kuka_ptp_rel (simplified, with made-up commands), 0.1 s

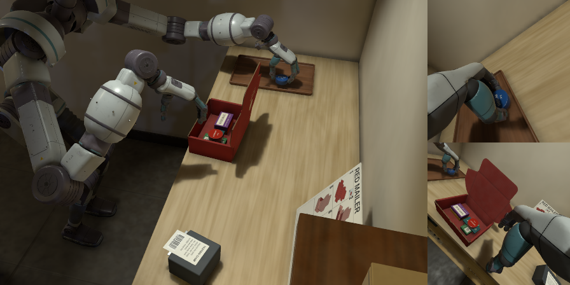R joints 73 47 -25 133 54 -101 38, 618 -200 1030, 0 0 -100, 97 25 0, 101, tips 22 -2 154, 30 118 155, 6 119 155. L joints 76 38 -28 79 40 -73 15, 913 389 853, 0 0 -100, -100 0 0, 49, tips 22 -21 153, 30 -92 155, 6 -89 155. Torso joints 401. Base. Camera 969 -1324 1979, -15 72 -67, 97 23 2

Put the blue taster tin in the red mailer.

R: GRIP(100.8)
L: PTP_REL {A1 0.78, A2 0.05, A3 0.14, A4 0.34, A5 0.21, A6 -1.10, A7 0.05}
L: GRIP(34.1)
